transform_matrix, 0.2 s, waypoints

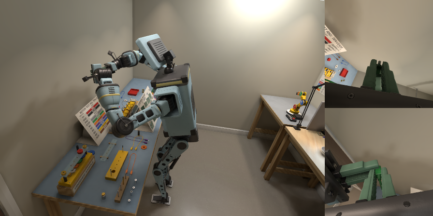R 509 214 591, 70 67 -24, 64 -74 -21, 11. L 522 239 591, 70 -67 -25, 16 -19 97, 11. Base. Camera -75 1257 995, 11 -86 -49, -98 -17 8
right matrix: 0.317 0.636 0.704 0.509 0.009 -0.744 0.668 0.214 0.949 -0.205 -0.241 0.591; gripper: 0.011
left matrix: 0.693 0.159 0.703 0.522 0.720 -0.191 -0.667 0.239 0.028 0.969 -0.247 0.591; gripper: 0.011
base: 0.000 0.000 0.000

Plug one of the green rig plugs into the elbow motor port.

right matrix: 0.316 0.635 0.705 0.510 0.007 -0.744 0.668 0.214 0.949 -0.206 -0.240 0.591; gripper: 0.000
left matrix: 0.694 0.160 0.702 0.522 0.720 -0.191 -0.667 0.239 0.028 0.968 -0.248 0.591; gripper: 0.032
